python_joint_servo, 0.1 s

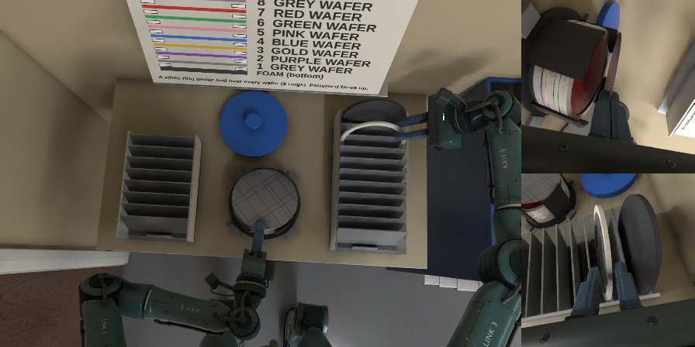R joints 80 35 -90 35 -46 85 -95, 599 -267 972, -4 70 -72, 100 0 -5, 20. L joints 32 27 -93 128 -42 -94 -6, 371 35 943, 95 -10 -29, 29 -2 96, 0. Torso joints 447. Base. Camera 309 29 1957, 17 1 -98, 6 -100 0
right.servo_j([1.390, 0.609, -1.567, 0.604, -0.799, 1.483, -1.660])
right.gripper.move(0.020)
left.servo_j([0.566, 0.478, -1.624, 2.227, -0.739, -1.635, -0.104])
left.gripper.move(0.000)
torso.move(0.447)
base.move(0.000, 0.000, 0.000)

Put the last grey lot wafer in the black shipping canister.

right.servo_j([1.382, 0.589, -1.573, 0.590, -0.799, 1.496, -1.638])
left.servo_j([0.545, 0.485, -1.665, 2.165, -0.852, -1.601, -0.032])
